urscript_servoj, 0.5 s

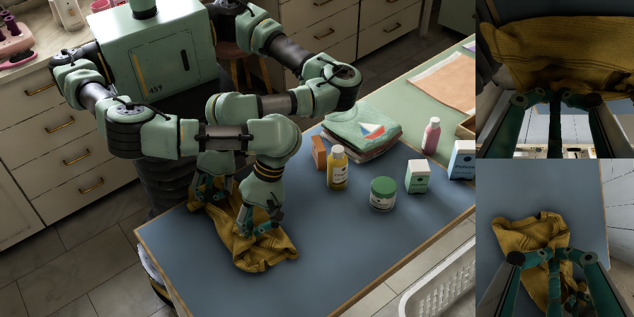R joints 99 -5 -105 67 -130 124 -23, 541 -1 887, 5 -39 -92, -67 -70 26, 2, tips 0 -11 144, 8 3 143, -7 3 143. L joints 78 22 -81 123 -132 93 110, 383 -40 861, 5 -39 -92, 79 57 -20, 2, tips 0 10 144, 8 -4 143, -8 -4 143. Torso joints 278. Base. Camera 1124 -199 1704, -68 23 -70, 43 89 -12
servoj([1.7260, -0.0856, -1.8338, 1.1645, -2.2624, 2.1570, -0.3932]) # right
rq_move(252) # right
set_thumb([0.000, -0.011, 0.144]) # right
set_index([0.008, 0.003, 0.143]) # right
set_middle([-0.007, 0.003, 0.143]) # right
servoj([1.3666, 0.3845, -1.4133, 2.1554, -2.2983, 1.6230, 1.9250]) # left
rq_move(251) # left
set_thumb([0.000, 0.010, 0.144]) # left
set_index([0.008, -0.004, 0.143]) # left
set_middle([-0.008, -0.004, 0.143]) # left
set_torso([0.278])
set_base([0.000, 0.000, 0.0000])

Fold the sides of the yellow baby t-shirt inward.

servoj([1.6986, -0.1206, -1.8638, 1.1345, -2.2785, 2.1477, -0.3787]) # right
rq_move(244) # right
set_thumb([0.000, 0.004, 0.135]) # right
set_index([-0.012, -0.007, 0.129]) # right
set_middle([0.013, -0.007, 0.129]) # right
servoj([1.3295, 0.4096, -1.4085, 2.1670, -2.3153, 1.5869, 1.9212]) # left
rq_move(248) # left
set_thumb([0.000, -0.005, 0.135]) # left
set_index([-0.011, 0.007, 0.129]) # left
set_middle([0.011, 0.006, 0.129]) # left
set_base([0.000, 0.000, 0.0002])
